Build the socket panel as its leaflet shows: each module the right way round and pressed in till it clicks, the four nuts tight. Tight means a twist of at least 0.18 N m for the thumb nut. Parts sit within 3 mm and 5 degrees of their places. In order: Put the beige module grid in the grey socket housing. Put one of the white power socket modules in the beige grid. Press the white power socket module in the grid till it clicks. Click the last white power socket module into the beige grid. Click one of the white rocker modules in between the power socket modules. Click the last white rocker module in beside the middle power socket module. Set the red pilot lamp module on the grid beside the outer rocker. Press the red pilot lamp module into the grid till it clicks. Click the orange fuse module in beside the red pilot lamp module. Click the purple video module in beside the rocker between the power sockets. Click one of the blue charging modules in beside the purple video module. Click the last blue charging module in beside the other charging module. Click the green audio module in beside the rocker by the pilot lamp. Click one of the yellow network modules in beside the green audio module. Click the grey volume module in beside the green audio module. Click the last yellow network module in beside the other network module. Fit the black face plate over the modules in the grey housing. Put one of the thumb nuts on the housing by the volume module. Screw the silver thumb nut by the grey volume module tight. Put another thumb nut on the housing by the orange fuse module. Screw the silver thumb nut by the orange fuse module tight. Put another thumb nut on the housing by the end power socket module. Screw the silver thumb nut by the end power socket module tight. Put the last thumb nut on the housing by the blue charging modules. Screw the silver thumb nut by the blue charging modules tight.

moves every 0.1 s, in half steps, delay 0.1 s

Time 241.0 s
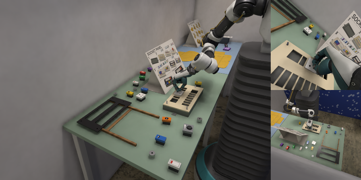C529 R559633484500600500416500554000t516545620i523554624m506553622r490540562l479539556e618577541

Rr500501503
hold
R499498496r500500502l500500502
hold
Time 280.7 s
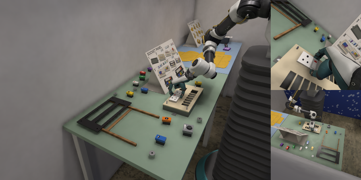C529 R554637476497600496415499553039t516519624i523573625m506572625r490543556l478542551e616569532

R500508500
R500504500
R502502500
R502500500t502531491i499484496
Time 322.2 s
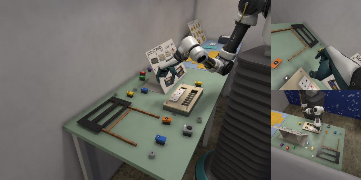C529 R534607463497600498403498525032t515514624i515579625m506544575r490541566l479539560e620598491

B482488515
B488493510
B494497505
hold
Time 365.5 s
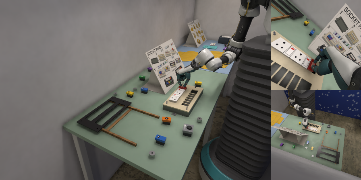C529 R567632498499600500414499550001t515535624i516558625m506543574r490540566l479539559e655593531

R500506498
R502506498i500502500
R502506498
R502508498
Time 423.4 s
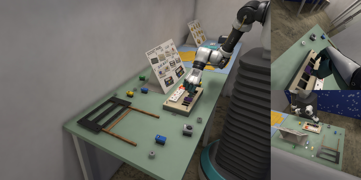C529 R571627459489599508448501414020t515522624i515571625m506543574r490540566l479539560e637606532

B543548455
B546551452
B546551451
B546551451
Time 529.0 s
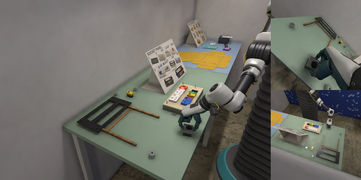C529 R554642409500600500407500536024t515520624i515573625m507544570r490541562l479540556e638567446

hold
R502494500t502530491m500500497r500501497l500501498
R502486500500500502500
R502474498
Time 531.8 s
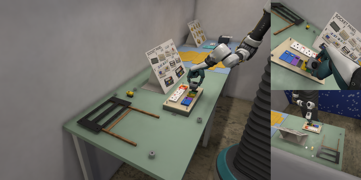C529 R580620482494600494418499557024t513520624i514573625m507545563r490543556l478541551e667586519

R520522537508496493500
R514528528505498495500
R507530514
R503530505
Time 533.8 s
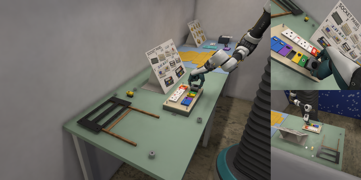C529 R585631491499600500416499555024t513520624i514573625m507545563r490543556l478541551e671583526

hold
R501500496
hold
hold
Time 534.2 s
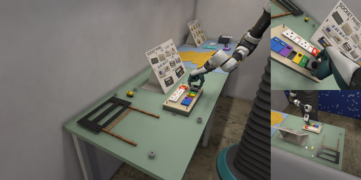C529 R584632491498600498416499555024t513520624i514573625m507545563r490543556l478541551e671583526

R500498498
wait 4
R500500498
R500502498
R502504498
R501506496
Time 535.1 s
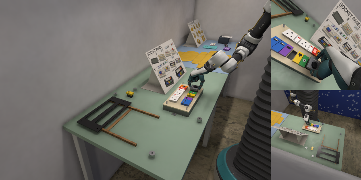C529 R584632491498600498416499555024t513520624i514573625m507545563r490543556l478541551e671583526

R501506496
R501506496
R500504498
R500506498
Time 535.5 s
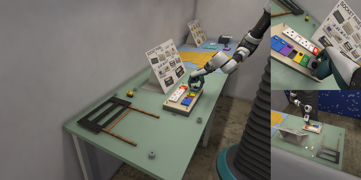C529 R585634491498600499416499555024t513520624i514573625m507545563r490543556l478541551e672583525

R500506498
R500506498
R500504498
R500504498
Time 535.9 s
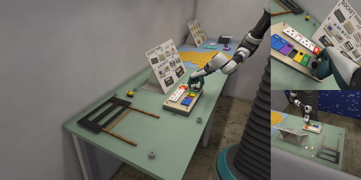C529 R585636491498600499416499555024t513520624i514573625m507545563r490543556l478541551e672584525

hold
hold
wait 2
R501498496t503529491
R501500496
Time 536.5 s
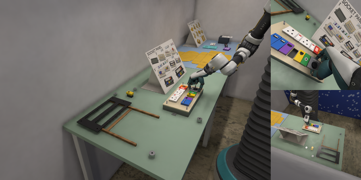C529 R585637491498600498416499555024t513520624i514573625m507545563r490543556l478541551e673584524

R498502498
hold
R500500498
R500502498
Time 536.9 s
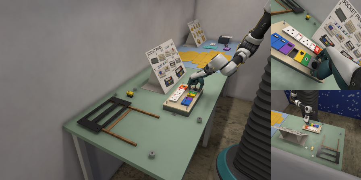C529 R584637491498600498416499555024t513519624i514573625m507545563r490543556l478541551e673584524

R500504498
R500504498
R500506498
hold
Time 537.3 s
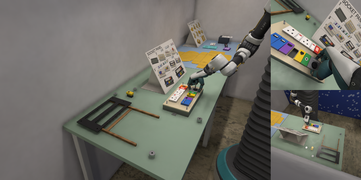C529 R584637491498600499416499555024t513519624i514572625m507545563r490543556l478541551e673584524

R500508498
R500510498
hold
R500512498
R500514498
hold
R500516498
R501518496
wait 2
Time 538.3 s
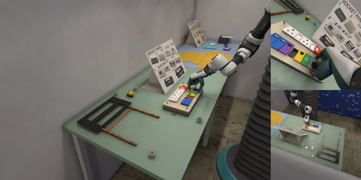C529 R584637491497600498416499555024t513519624i514572625m507545563r490543556l478541551e672584524

R500514498
R500512498
R500508498
R501506496
hold
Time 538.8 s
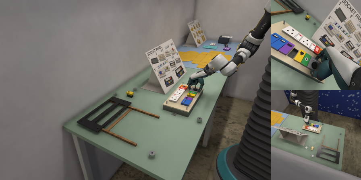C529 R584637491498600499416499555025t513519624i514572625m507545563r490543556l478541551e672584524

hold
R501502496t503523495i504478494
R499500496t501508499i501492499
R499498496t500499500i500501500
R501496496t500497500i500503500
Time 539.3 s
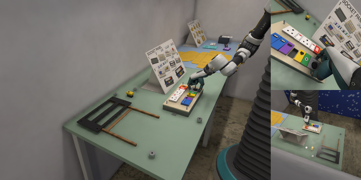C529 R584637491498600499416499555025t513518624i514572625m507545563r490543556l478541551e672584524

R501492496t500496500i500505500
R500486498t501493500i500508500m500499505r500499502l500500503
R500480498t502495500i501507500m500499506r500498506l500499503
R500476498t502498500i501504500m500500506r500500505l501498506
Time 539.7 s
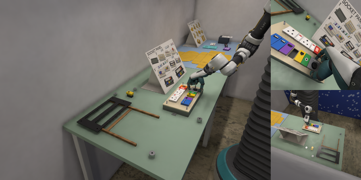C529 R584636490498600498416499555033t513513624i514578625m507544564r490542557l478541551e672584524

R500470498i501500500m499500506r500499503l500499504
R502468498m499500505r500500502l500500503
R502470498t500501500m500500504r500500502l500500502
R502474498m500500502r500500502
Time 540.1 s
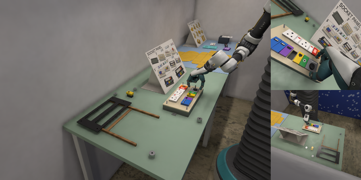C529 R584631491498600498416499555036t515511624i515581625m506544572r490541562l478540557e671583526

R500482498r500500502
Rr500500502l500500501
Rr500500502
hold
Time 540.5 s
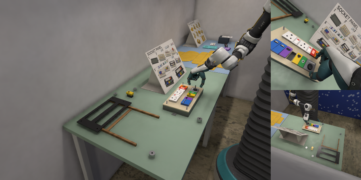C529 R585628491498600498416499555035t515512624i515581625m506544574r490541565l478540559e670582528

Rr500499501
B503499501
B510497503
B520493507
B531489510
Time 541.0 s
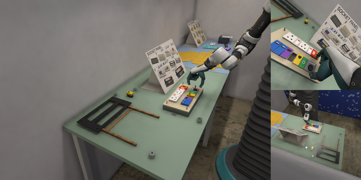C529 R583628489498600498416499554035t515512624i515581625m506544574r490540566l478540559e668582527

B540486513
B546485515
B549484516
R502496498500500500500 B548484515
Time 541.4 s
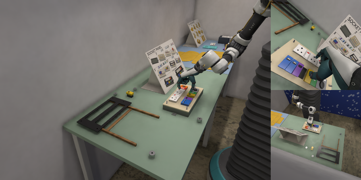C529 R564628477499600498414500551035t515512624i515581625m506544574r490540566l478540559e650582518

B545485515
B540486513
B531489510
B522493507
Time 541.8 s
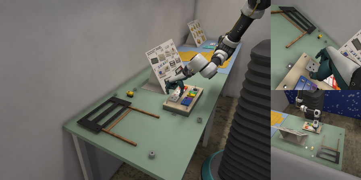C529 R545628464499600498412500547035t515512624i515581625m506544574r490540566l478540559e630582509

B511497504
hold
hold
hold
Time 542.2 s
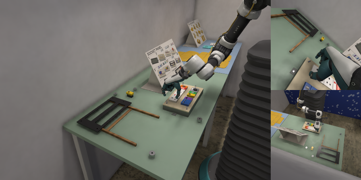C529 R542628461499600498411500546035t515512624i515581625m506544574r490540566l478540559e624582506

hold
hold
hold
hold
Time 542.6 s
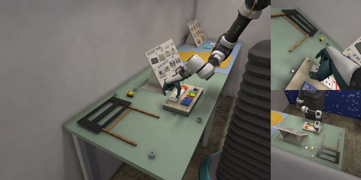C529 R542628461499600498411500546035t515512624i515581625m506544574r490540566l478540559e624582506

hold
hold
hold
R489496504504500501500t500497500i500504500
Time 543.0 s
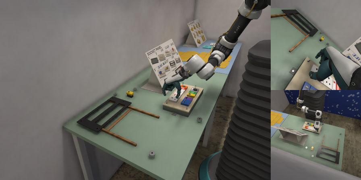C529 R542628461499600498411500546035t515512624i515581625m506544574r490540566l478540559e624582506

R474492508506498501500t500496500
R460488516510496500500
R453488520512496501500
R443490526512498501500
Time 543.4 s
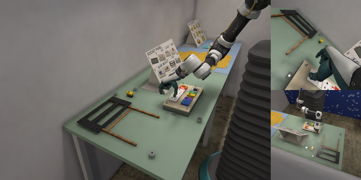C529 R537627464498600503411497545041t515509624i515585625m506544574r490540566l478540559e620581507

R436494531512500501500
R427498535513500499500
R426502537513502499500
R423504540511502498500
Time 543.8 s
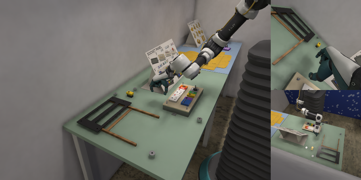C529 R524627471499599511410494544041t515508624i515585625m506544574r490540566l478540559e610578507

R423506542507504497500
R423506542502506498500
R425506543500508500500
R427504545498510500500
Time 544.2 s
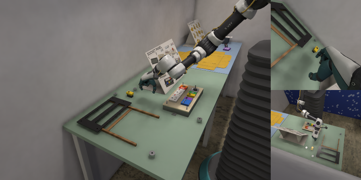C529 R509629479501599514412494547041t515508624i515585625m506544574r490540566l478540559e600574505

R428502548496510499500
R434502547492510500500
R441502544491510502500
R448500542489510504500
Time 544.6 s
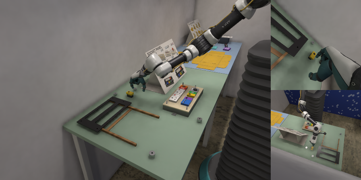C529 R495630489503599510415497553041t515508624i515585625m506544574r490540566l478540559e591571501

R453498537489510506500
R460496532489510506500
R468498526491508504500
R477502520493506503500
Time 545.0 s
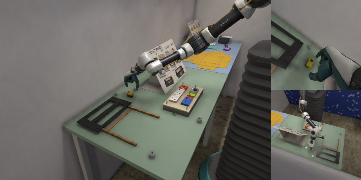C529 R486631496501600502419500559041t515508624i515585625m506544574r490540566l478540559e585567498

R487510512497504503500
R495514505
R500512500500500502500
R504506501
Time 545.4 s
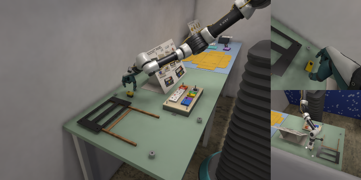C529 R482633498500600500420500560041t515508624i515585625m506544574r490540566l478540559e582566494

R504500499
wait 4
R504496499
hold
hold
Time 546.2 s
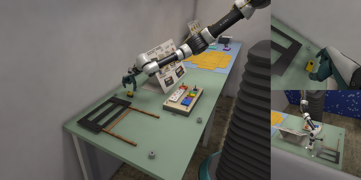C529 R483634498500600500420500560041t515508624i515585625m506544574r490540566l478540559e582567494

R502494500
hold
hold
R502506498
R502516498
